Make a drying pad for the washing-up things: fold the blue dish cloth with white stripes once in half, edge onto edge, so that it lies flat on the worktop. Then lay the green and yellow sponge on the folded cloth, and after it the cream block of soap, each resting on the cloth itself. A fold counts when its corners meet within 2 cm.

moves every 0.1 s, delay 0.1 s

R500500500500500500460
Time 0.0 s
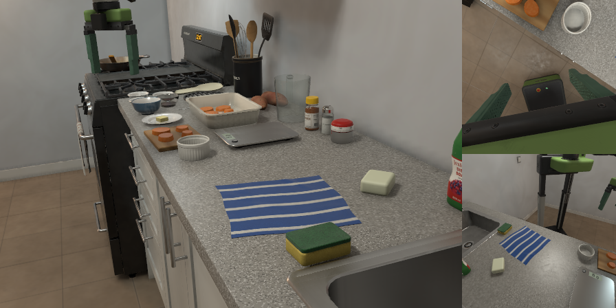C519 R426549549500600500590500456110e413482528

R509500497500502500460
R523500491500505500460
R541500484500510500460
R558500478500514500460
R568500474500516500464
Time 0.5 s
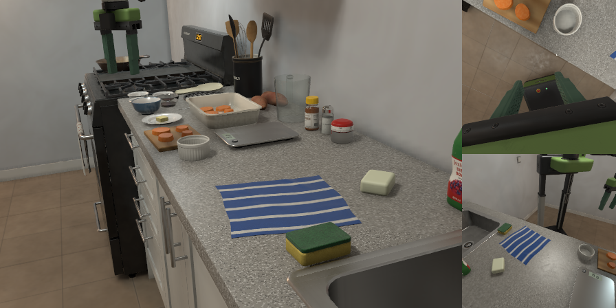C519 R434549546500600500587500450053e418482526

R574500472500517500500
R576500471500518499500
R577500470500518499500
R577500470500518499500
R576500470500518499500
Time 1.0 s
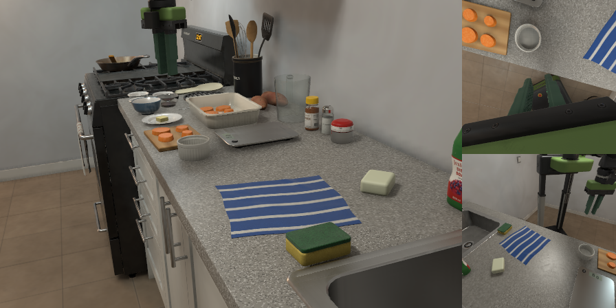C519 R464549536499600500573501431024e444482519

R576500470499518499500
R576500470499519499500
R577500471499519499500
R577500471500518499500
R577500471500518499500
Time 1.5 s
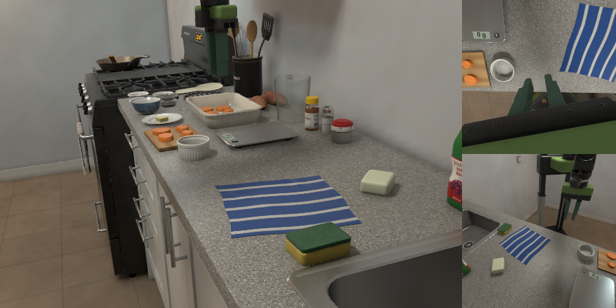C519 R495549526500600500553500415024e472482512

R576500470500518499500
R576500470500518499500
R576500470500518499500
R572500472500517500500
R565500475500516500500
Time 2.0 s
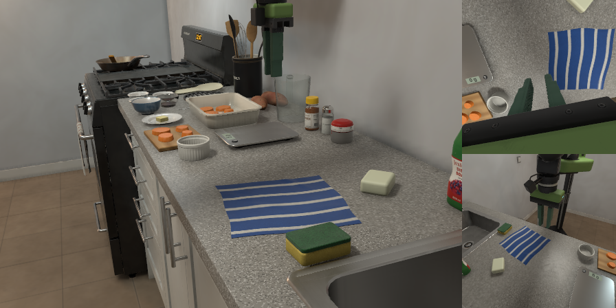C519 R526549516500600500530500405024e502482505

R554500480500513499500
R542500484500510499500
R528500489500507499500
hold
hold
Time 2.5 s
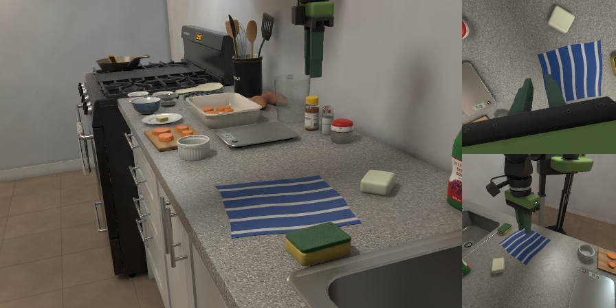C519 R545549509499600500515500401024e522482499

R502500500
hold
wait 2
R500503500
R500507500e500507501
R500514500e500514501
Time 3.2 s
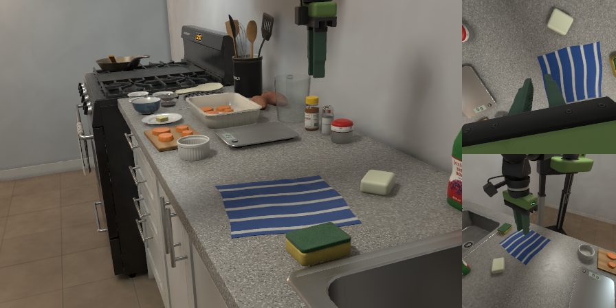C519 R546549509500600500514500401024e523482499

R500520500e500520501
R500526500e500525501
R500531500e500528501
R500537500e500530501
R500537500e500530501
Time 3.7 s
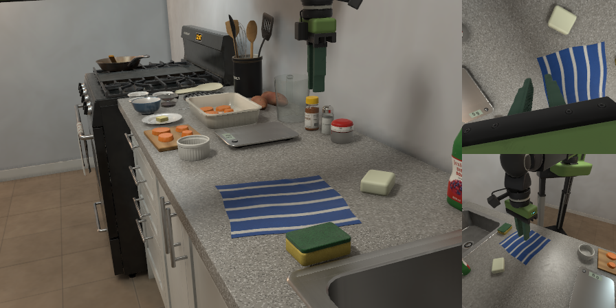C519 R546558509500600500514500401024e523490499

R500536500e500530501
R500537500e500530501
R500537500e500530501
R500537500e500530501
R500536500e500530501
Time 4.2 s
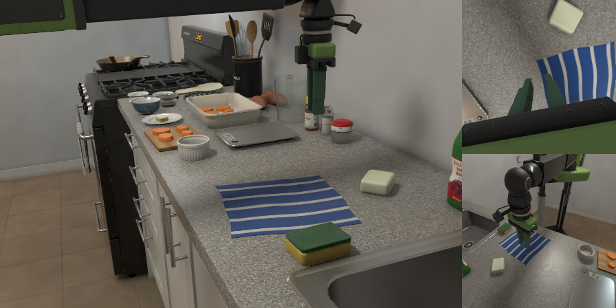C519 R546571509500600500514500401024e523502499

R500536500e500530501
R500538500e500530501
R500537500e500530501
R500537500e500530501
R500538500e500530501
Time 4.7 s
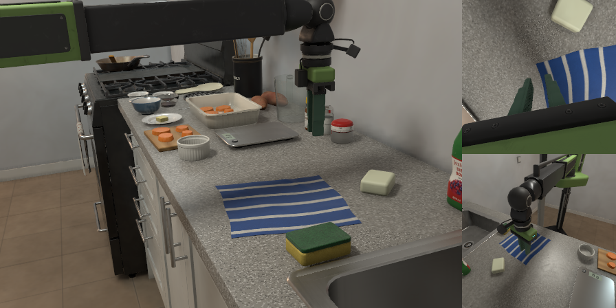C519 R546583509500600500514500401024e523515499

R500536500e500530501
R500538500e500530501
R500537500e500530501
R500536500e500530501
R500537500e500530501
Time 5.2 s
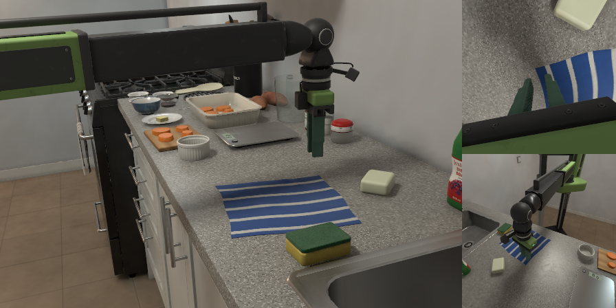C519 R546596509500600500514500401024e523527499

R500535500e500530501
R500532500e500530501
R500527501e500527501
R500519501e500519501
R500510500
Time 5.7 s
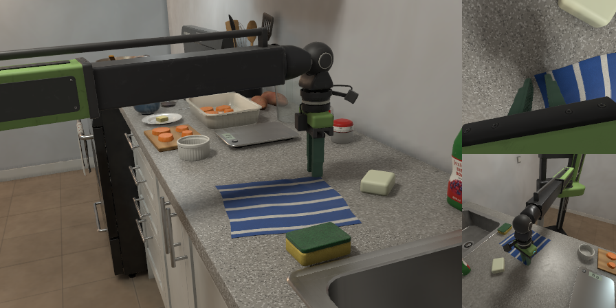C519 R546608509500600500514500401024e523540499

R500504500
hold
hold
R501502499500500500492
R501502497500500501485
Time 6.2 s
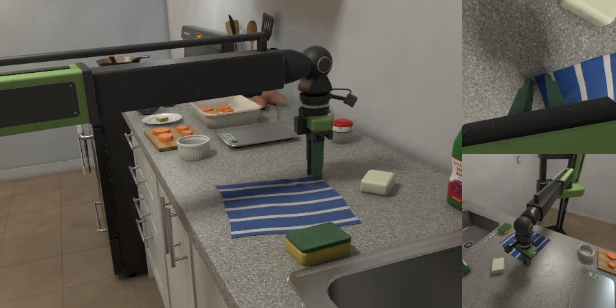C519 R546609509501600500514500401024e523542499

R501502496
R502502498501500501495
R502502497
R502502497
R502502497502500500500
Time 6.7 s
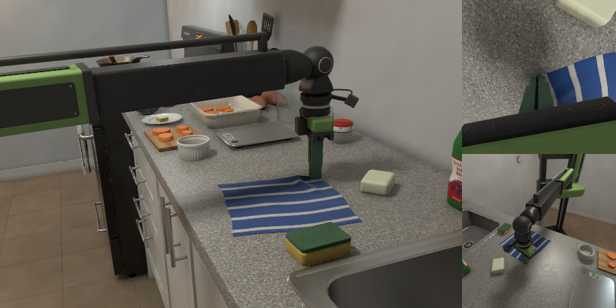C519 R546609507500600500514500401002e524542498

R502502496505500501500
R501501496512500501500
R499498496518500502500
R497494496523500503500
R493489496526500503500
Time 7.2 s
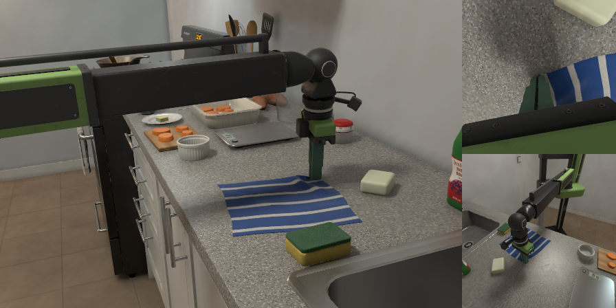C519 R546608507499599513514513402002e524542491

R486483492527500503500
R479477485527500503500
R474475472525500502500
R470475460523500502500
R469478450518500502500
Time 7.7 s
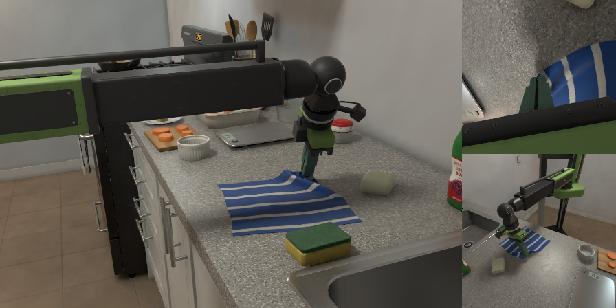C519 R539602500494589546513546412002e520542467

R470482443514500502500
R476488438509500501500
R482493435505500501500
R492497433
R504500433
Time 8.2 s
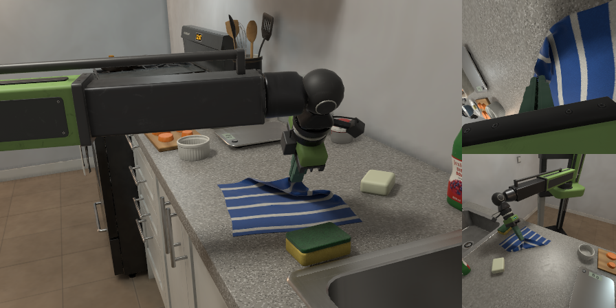C519 R530596476492580560511560421002e511542437

R522503439498500500500
R537505448496500500500
R545506461495500500500
R547506473495500500500
R540505484
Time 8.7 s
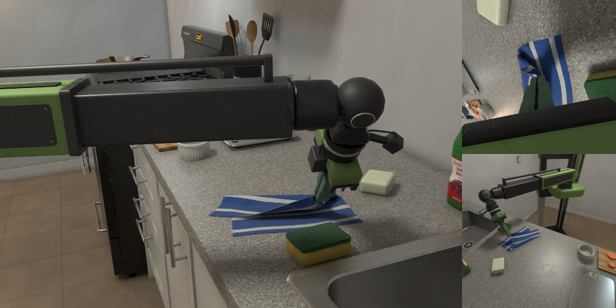C519 R542597456492582557511558419002e520542418

R532504493497500500500
R520503498
hold
R504501500
hold
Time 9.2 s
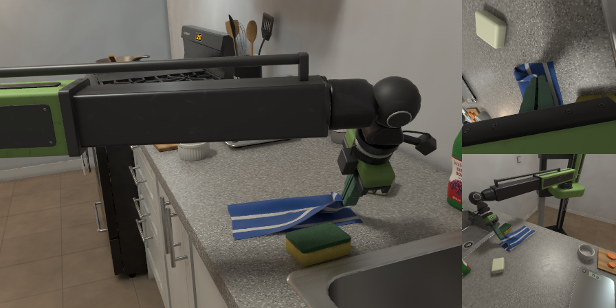C519 R552598453492583554512555417002e533542417

R501500501500500499500
hold
hold
R500500500
R501502500499500500500
R507509498492500500500
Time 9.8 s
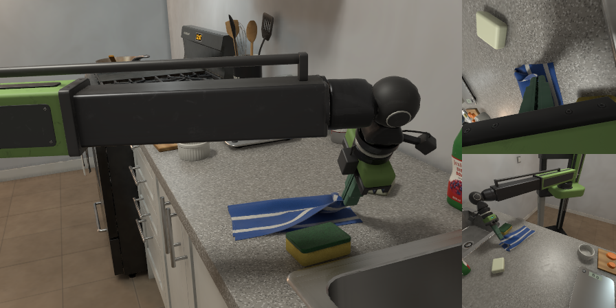C519 R552598453492584554512555417002e533542417

R513517497486500499500
R513520496482500498500
R508519496481500498500
R502514497483500498500
R499510497487500498500
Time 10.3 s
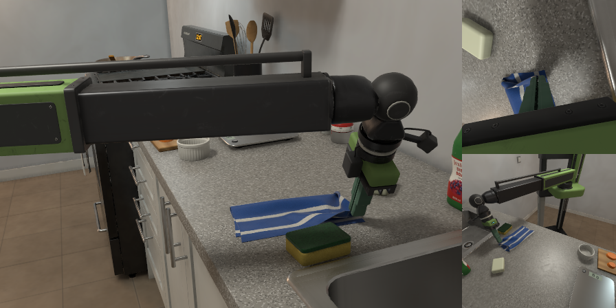C519 R556604452494592538513538409002e535542425

R499506498492500499500
R499503499
R499501500498500500500
hold
R500500500
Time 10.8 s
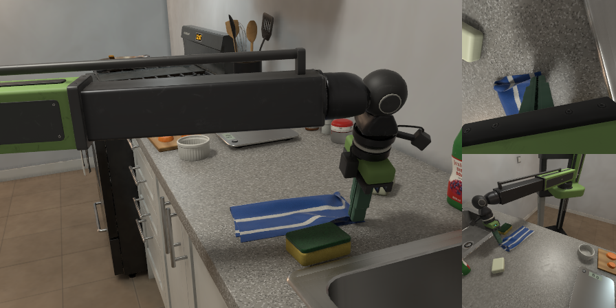C519 R556606452496596529514529405002e534542431

hold
R499499500
R493497501504500500500
R486493503509500501500
R479487506515500502500
R474482512519500502500
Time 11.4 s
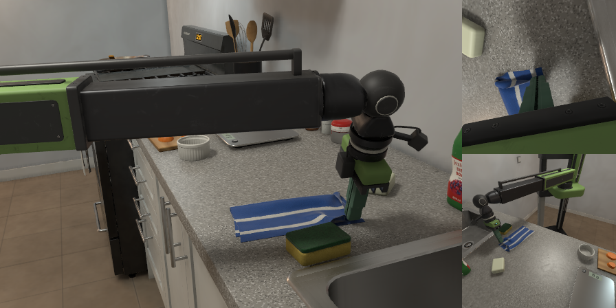C519 R553605452495594534513534407002e532542429

R468478523521500502500
R462476534520500502500
R460479544517500502500
R461482552513500502500
R465488558509500501500
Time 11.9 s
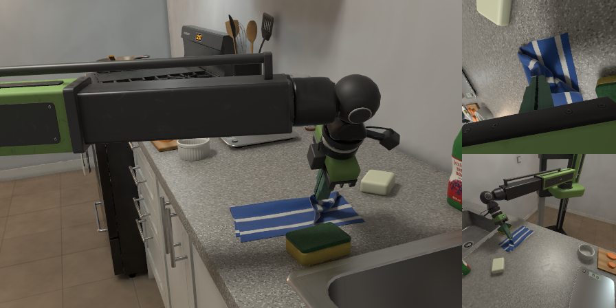C519 R539597463492582556512557419002e521542424

R470492561
R480496564
R490500565500500500500
R502505564497500500500
R513509561493500500500
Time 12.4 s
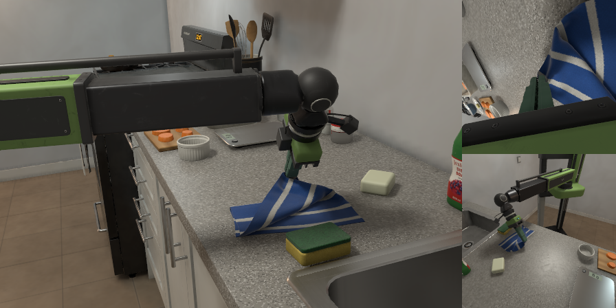C519 R529595487492579560511561422002e510542441

R525514554489500499500
R535518546485500498500
R539521535482500498500
R538521526479500498500
R531519516480500497500
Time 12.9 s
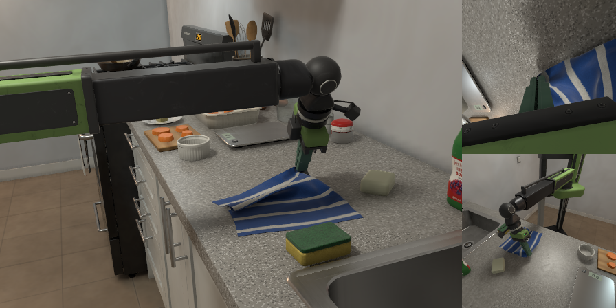C519 R539602507493589545512546412002e518542467

R524515509481500497500
R517511503485500498500
R511508501488500498500
R507505499
hold
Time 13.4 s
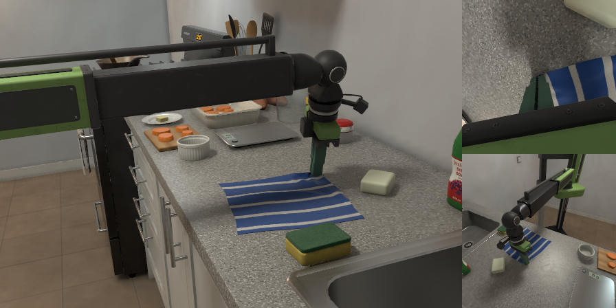C519 R547607510496597524514525404002e526542485

hold
hold
hold
R498497501505500501500
R496493500510500501500
R490487494517500502500
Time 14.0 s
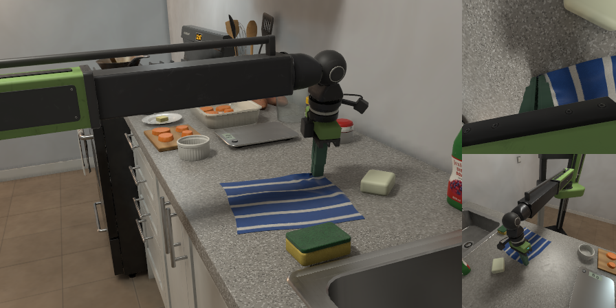C519 R547607510496597525514525404002e526542486

R483482486522500502500
R475477474523501502500
R470475462522500502500
R468478451519500502500
R469482444514500502500
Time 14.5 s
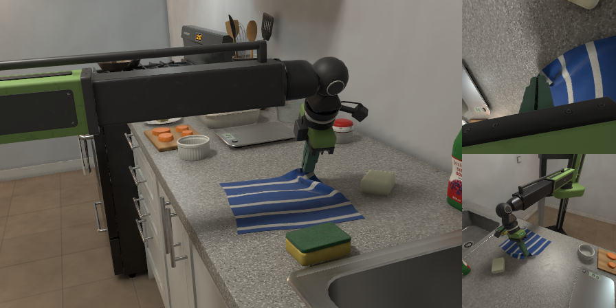C519 R539600501493586550512551415002e521542465

R474488439509500501500
R481492435505500501500
R492496433
R503500432
R521503439498499500500
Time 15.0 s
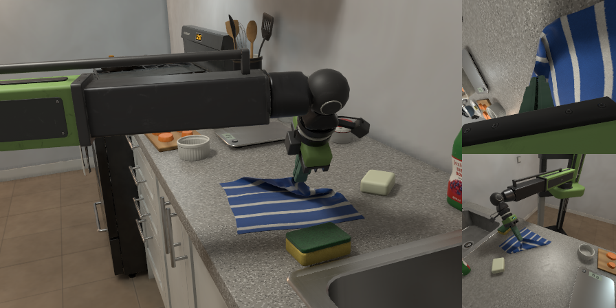C519 R533596476492580560511560421002e513542436

R536505448496499500500
R545506461495500500500
R547506473496500500500
R541505485496500500500
R532504493
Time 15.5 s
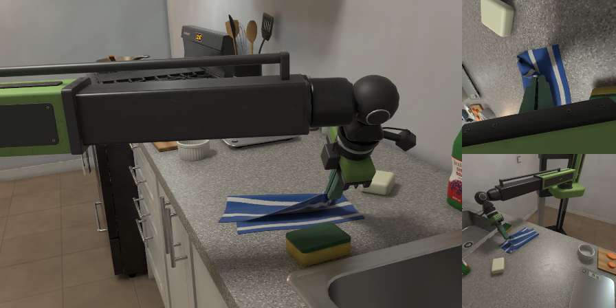C519 R548597459492582556512557419002e527542421

R521503498
hold
hold
hold
hold
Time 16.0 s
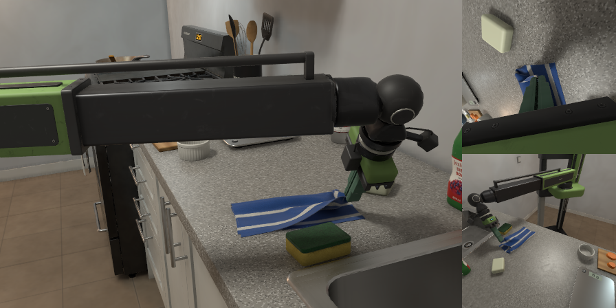C519 R555598458492583555512555418002e535543421

R501509498492500499500
R502517495484500498500
R503520495480500498500
R503518495480500498500
R502514495484500498500
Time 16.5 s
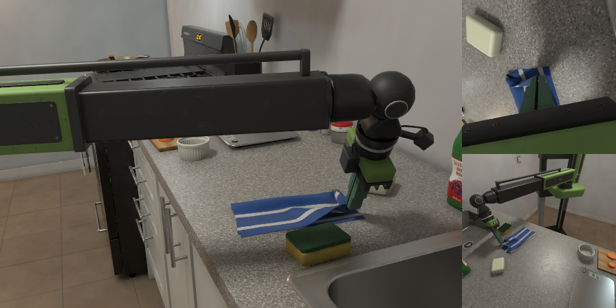C519 R555603457494591542513542410002e535542426

R502510497487500498500
R501506498
hold
hold
hold
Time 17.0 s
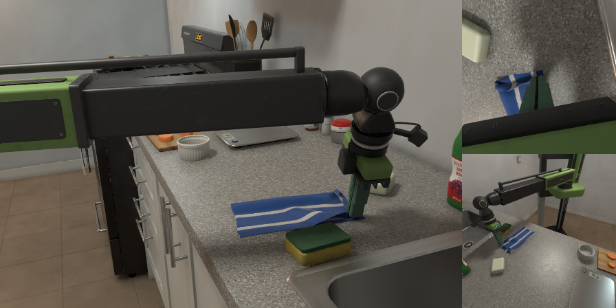C519 R556606456496596529514529405002e534542434

hold
R500500500500500500522
hold
hold
hold
R500498500503500501500
